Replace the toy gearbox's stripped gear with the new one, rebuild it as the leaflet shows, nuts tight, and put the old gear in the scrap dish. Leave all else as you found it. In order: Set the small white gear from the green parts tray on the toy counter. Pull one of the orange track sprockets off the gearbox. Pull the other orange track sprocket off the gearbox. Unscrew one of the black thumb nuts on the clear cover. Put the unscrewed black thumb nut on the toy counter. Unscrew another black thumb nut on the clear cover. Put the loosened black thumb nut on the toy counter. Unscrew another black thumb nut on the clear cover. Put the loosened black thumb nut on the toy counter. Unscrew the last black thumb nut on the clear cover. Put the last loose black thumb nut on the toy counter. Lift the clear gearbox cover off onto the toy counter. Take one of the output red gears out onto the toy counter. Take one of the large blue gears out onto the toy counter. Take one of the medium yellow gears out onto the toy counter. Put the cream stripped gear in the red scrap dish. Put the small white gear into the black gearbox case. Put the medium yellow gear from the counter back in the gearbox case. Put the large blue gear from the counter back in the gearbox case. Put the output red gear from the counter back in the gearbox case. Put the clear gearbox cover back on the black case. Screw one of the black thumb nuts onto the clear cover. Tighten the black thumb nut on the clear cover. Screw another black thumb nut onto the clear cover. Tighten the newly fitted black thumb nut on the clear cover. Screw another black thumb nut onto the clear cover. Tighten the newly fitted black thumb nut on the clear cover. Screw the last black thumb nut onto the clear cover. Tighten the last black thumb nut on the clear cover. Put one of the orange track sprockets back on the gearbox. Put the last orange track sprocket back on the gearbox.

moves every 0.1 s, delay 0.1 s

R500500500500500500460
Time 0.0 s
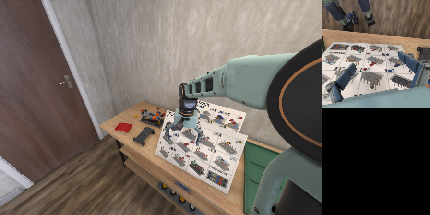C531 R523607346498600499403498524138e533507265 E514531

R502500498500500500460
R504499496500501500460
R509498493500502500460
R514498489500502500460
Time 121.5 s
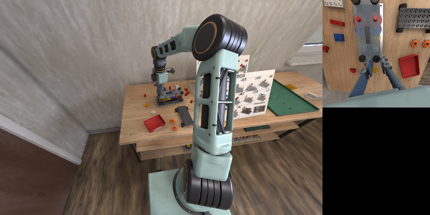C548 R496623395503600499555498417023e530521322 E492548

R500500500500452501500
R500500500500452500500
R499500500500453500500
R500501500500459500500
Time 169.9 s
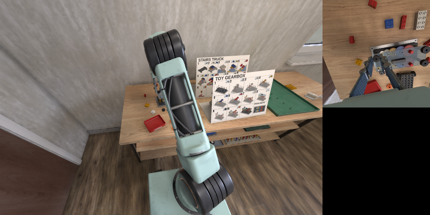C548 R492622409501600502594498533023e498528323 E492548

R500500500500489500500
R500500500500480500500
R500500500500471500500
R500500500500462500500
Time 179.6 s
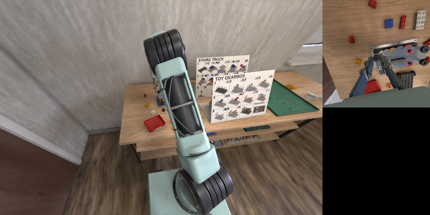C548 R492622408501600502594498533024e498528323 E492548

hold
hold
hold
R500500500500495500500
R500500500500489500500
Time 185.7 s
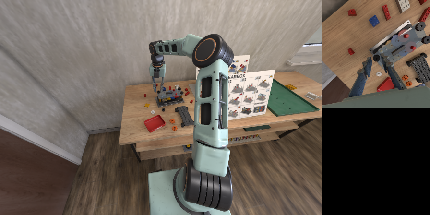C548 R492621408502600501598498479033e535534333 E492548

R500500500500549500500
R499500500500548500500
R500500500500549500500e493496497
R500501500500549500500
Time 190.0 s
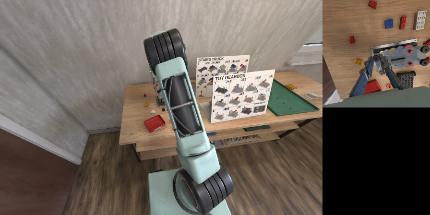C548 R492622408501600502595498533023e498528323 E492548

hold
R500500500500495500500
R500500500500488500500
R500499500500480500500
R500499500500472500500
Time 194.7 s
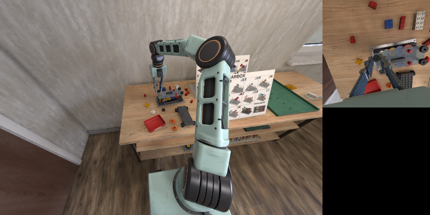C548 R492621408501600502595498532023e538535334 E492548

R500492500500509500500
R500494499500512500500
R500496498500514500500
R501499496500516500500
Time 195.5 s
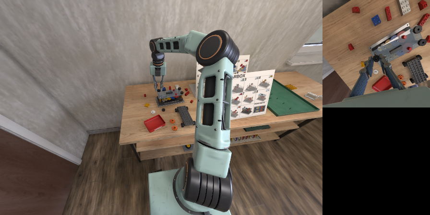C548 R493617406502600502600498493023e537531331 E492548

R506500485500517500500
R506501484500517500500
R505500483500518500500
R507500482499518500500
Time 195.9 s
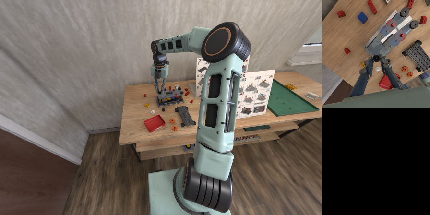C548 R496618399502600501594498467023e538525325 E492548

R508499481499517500500
R507499481500517500500
R506500480500517500500
R506501481499517500500
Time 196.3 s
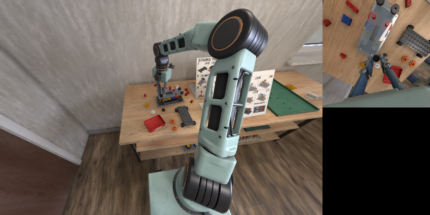C548 R499617390502600501582499443023e538519318 E492548

R507501482499518500500
R506503482499517500500
R506505481500517500500
R507508481500517500500
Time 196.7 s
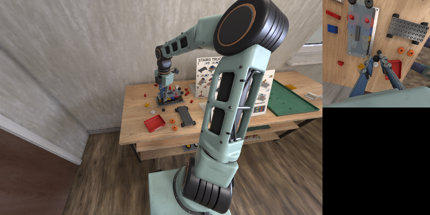C548 R501618382502600500563498423023e537514311 E492548

R507510480500517500500
R507514480499517500500
R506518480499517500500
R505524483500514500500
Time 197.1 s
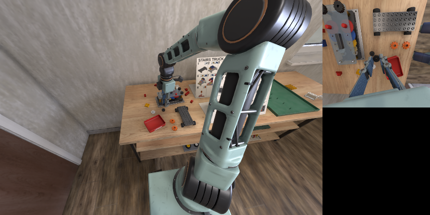C548 R505623373502600499540498409023e536510304 E492548

R504528487500510499500
R502527493
R500522498500501500500
R500515499
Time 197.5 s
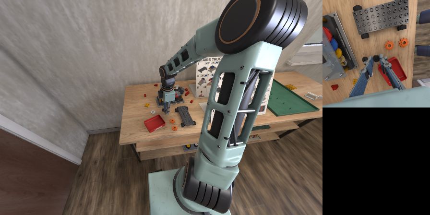C548 R506634367502600498526498403023e535511306 E492548

R500509499
R500505500
R500503501
R499503500
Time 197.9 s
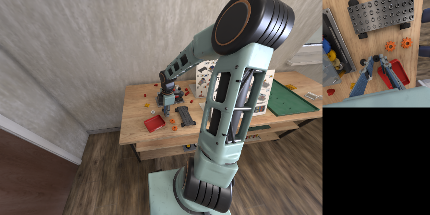C548 R506639366502600499525498403023e535512309 E492548

R499504500
R500504500
R500504500
hold
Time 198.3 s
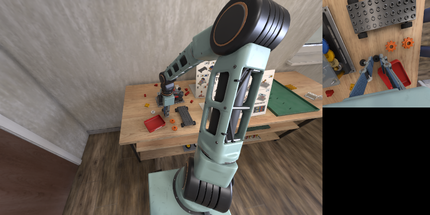C548 R506641367502600499526498403023e535513310 E492548

hold
hold
R500502500500500500515
R500502500500500500510
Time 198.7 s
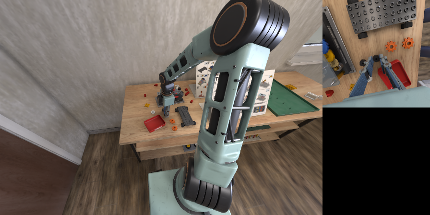C548 R506641367502600499526498403024e535513310 E492548

hold
hold
hold
hold
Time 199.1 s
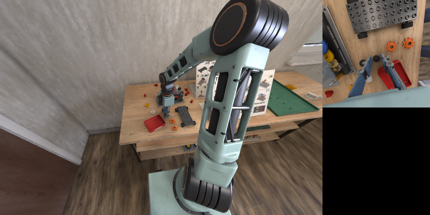C548 R506641367502600499526498403033e535513310 E492548

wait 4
R500497500500502500500
R500493500500504500500
R500487500500507500500
R500482500500510500500
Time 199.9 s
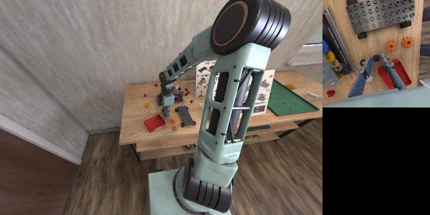C548 R506640366502600499523498403033e535512309 E492548

R500481500500513500500
R500483500500516500500
R501486501499518500500
R501488502500519500500
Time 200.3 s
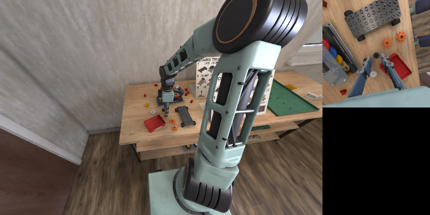C548 R506632366502600499503499400033e533509304 E492548

R502489502500518500500
R502489503500518500500
R502490504500519500500
R502491503500519500500
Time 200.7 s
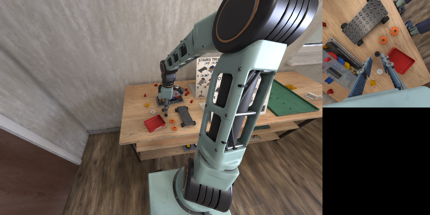C548 R506627367501600498475499403033e531508301 E492548

R503491503500518500500
R504491504500519500500
R504492506500519500500
R504492506500519500500
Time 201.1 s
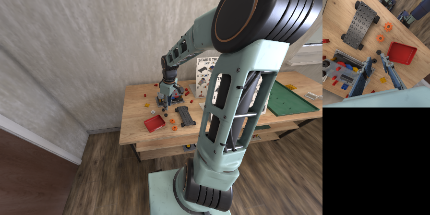C548 R507623368501600498448499415033e530507299 E492548

R504493506500518500500
R505494506500518500500
R505494506500519500500
R504494506500518500500
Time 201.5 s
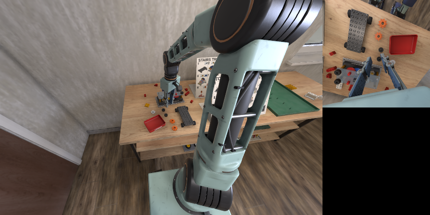C548 R509620371500600498425499434033e529507299 E492548

R504495506500518500500
R505496506500519500500
R506497506500519500500
R505497506500519500500
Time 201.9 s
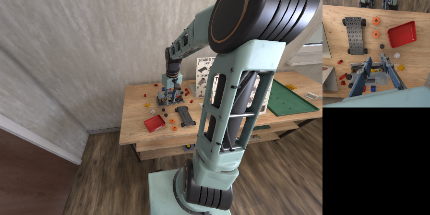C548 R511617374499600498409498458033e528507300 E492548

R505497506500518500500
R504497506500518500500
R505498506500519500500
R505499506500519500500
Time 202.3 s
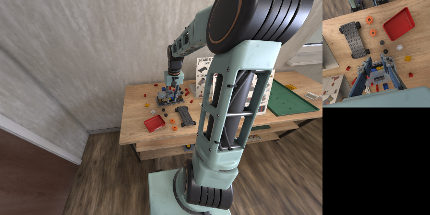C548 R513616376499600498401498485033e528507301 E492548

R504500506500519500500e503502504
R503500506500519500500
R505499506500518500500
R505499506500518500500
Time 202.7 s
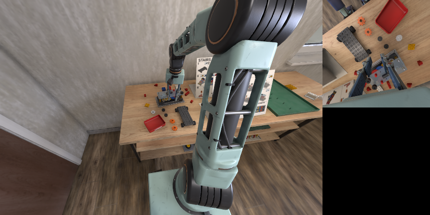C548 R514616379498600498401498515033e528508303 E492548

R505500506500518500500
R505501507500519500500
R505500508500519500500
R506500508500519500500
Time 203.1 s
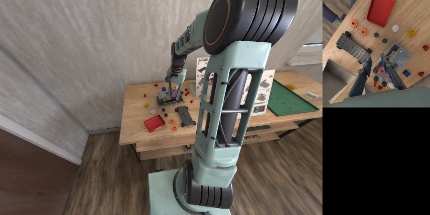C548 R516615382497600499409498542033e528509305 E492548

R506500508501519500500
R506500508501519500500
R506500508500518500500
R506500508500518500500
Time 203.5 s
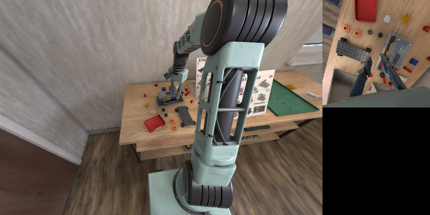C548 R519615386497600500425498567033e527510307 E492548

R506501508500519500500
R506500508500519500500
R506500508500518500500
R507501508500519500500
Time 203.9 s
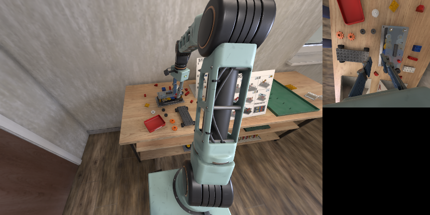C548 R521615390497600500447498585033e527512310 E492548

R506501508500519500500
R506500509500519499500
R506500508500518499500
R507500507500518500500
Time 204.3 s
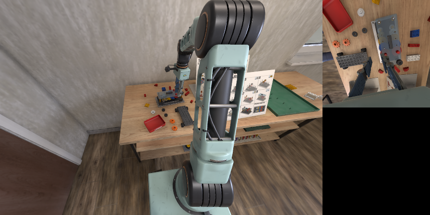C548 R524616394498600501475499597033e526514313 E492548

R507500508501519500500
R506500508501519500500
R505500508500519500500
R506500508500519500500
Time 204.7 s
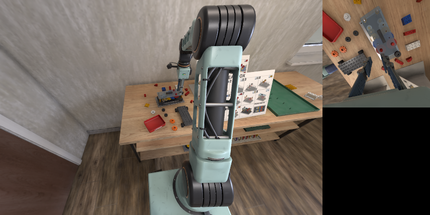C548 R527616398498600502503498600033e525516315 E492548

R506500509500518500500
R505500508500518500500
R505501507500519500500
R505500506500519500500
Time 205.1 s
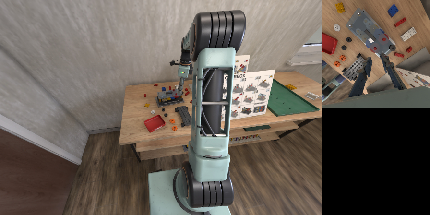C548 R530616402499600502532499595033e524518318 E492548

R505500506501518500500
R504501505501518500500
R504500505500519499500
R504500505500519500500
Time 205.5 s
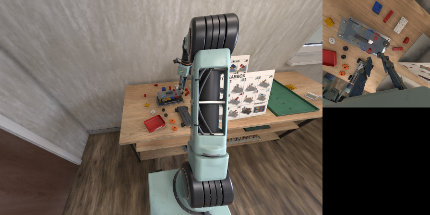C548 R533616404499600503557498582033e523520320 E492548

R503501504500519500500
R503501503500518500500
R501501503500518500500
R501500502500519500500
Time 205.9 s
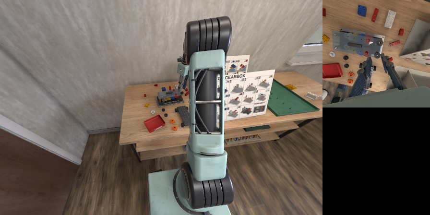C548 R534616406500600502579498562033e522521322 E492548

R501500501500519500500
R501501500500518500500e499500500
R501504500500518500500
R501506500500517500500
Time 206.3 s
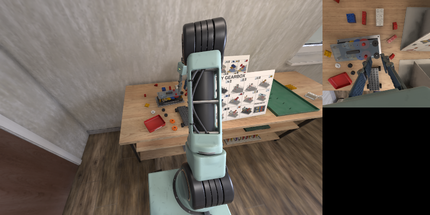C548 R535616407501600502593499537033e520522323 E492548

R500507500500514500500
R500507500500511499500
R500505500500508500500
R500503501500504500500
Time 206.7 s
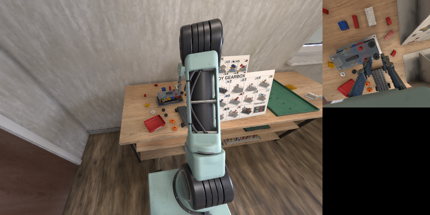C548 R536619407502600502599498515033e519523324 E492548

R500502500500502500500
R499502500
R500503500
R500505501
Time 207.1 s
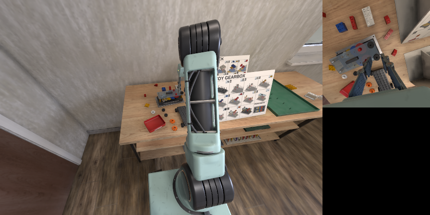C548 R535620407501600502599498511033e519523324 E492548

R500506501
R500506500
R500504499
R500503499
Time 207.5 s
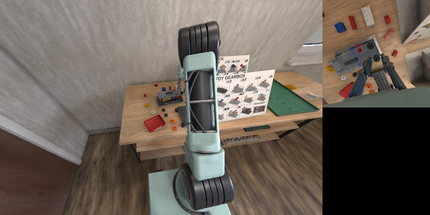C548 R535623407501600502599498511033e519524325 E492548

hold
hold
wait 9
R501500501
hold
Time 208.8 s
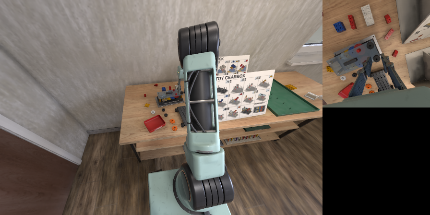C548 R535623407501600502599498511033e519524325 E492548

hold
hold
R500500500500500500477
hold
hold
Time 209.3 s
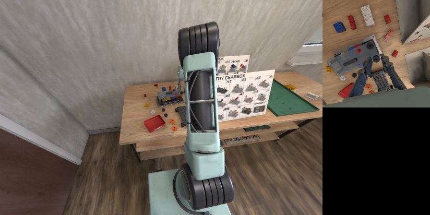C548 R536624407501600502599498511025e519524325 E492548

hold
hold
hold
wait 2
R500500500500495500500
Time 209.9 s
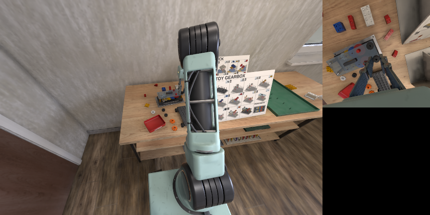C548 R536624407501600502599498511023e519524325 E492548

R500500500500489500500
R500500500500481500500
R500500500500473500500
R500500500500464500500
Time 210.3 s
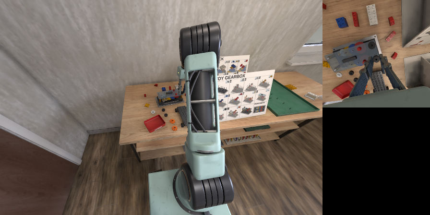C548 R536624407501600502596498527023e520524325 E492548

R500500500500457500500
R501500500500454500500
R501499500500453500500
R501499501500452500500
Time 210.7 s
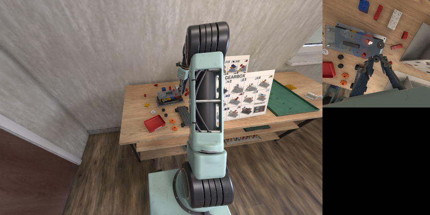C548 R535623407500600502563498578023e524524325 E492548

R501499501500453500500e515500499
R501499501500452500500
R501499501500452501500
R501499502500453501500
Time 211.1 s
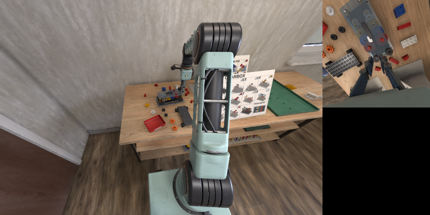C548 R534623406499600502494498600023e529523324 E492548

R501499502500452500500
R501499502501452500500
R501499502501453500500
R501499502501453500500
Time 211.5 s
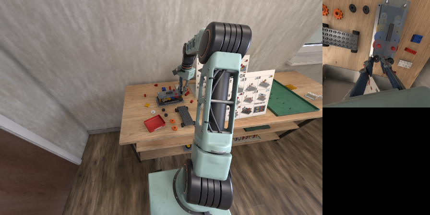C548 R534623405497600499429499570023e534523324 E492548

R501499502501452500500
R501499503500452500500
R500499503500452500500
R500499502501452500500e515502499
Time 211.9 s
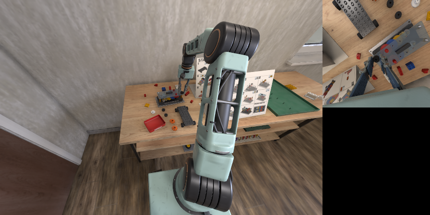C548 R535623404498600497400498505023e539524324 E492548

R500499502501452501500
R500499502501453501500
R500499502501453501500
R500499502500452501500
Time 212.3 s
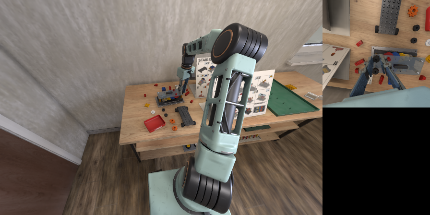C548 R536623404500600497422498437023e544525324 E492548

R499499502500452501500
R499499501500453501500
R498499501500453501500
R499499501500452500500
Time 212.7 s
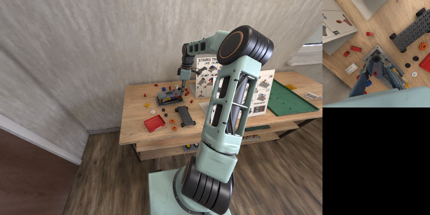C548 R536623405502600498484498401023e549527324 E492548

R499499501500451500500
R499499501500452501500
R499499501500452501500e515509501
R499499500500453500500
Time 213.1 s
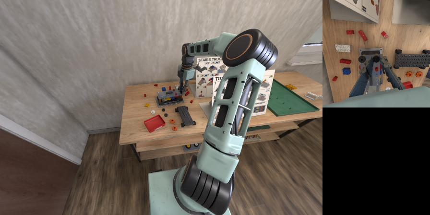C548 R537623406503600499554498416023e554529324 E492548

R499499500500456500500
R499499500500461500500
R499499500500468500500
R500499500500478500500
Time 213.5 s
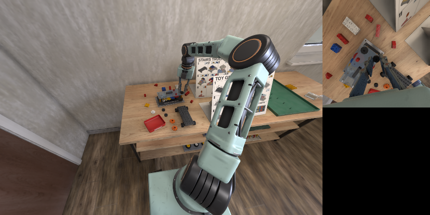C548 R536623407503600501595498468023e559532324 E492548

R500499500500486500500
R500499499500493500500
hold
hold
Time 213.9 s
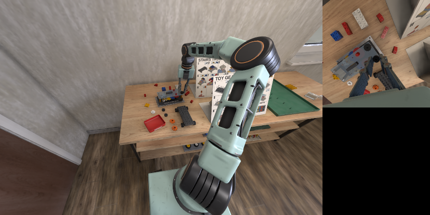C548 R536623407502600502600498492023e561533324 E492548

hold
hold
R500499500500500500514
R500499500500500500510
hold
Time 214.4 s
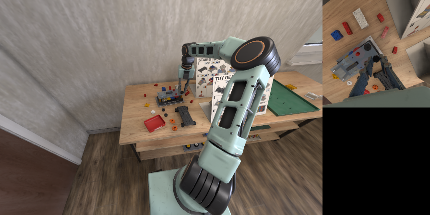C548 R536623407502600502600498492029e561533324 E492548

hold
hold
hold
R500500500500505500500
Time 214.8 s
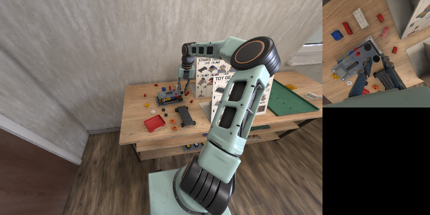C548 R536623407502600502600498492033e561533324 E492548

R500500500500511500500
R500500500500519500500
R500500500500528500500
R500500500500536500500e495496500
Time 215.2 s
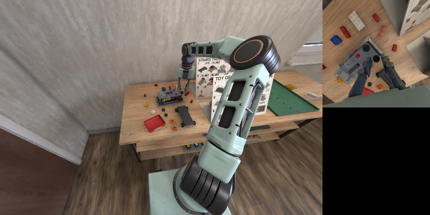C548 R536623407502600501597498475033e560532324 E492548

R500500500500542500500
R501500500500546500500
R499499500500548500500
R499500500500547500500
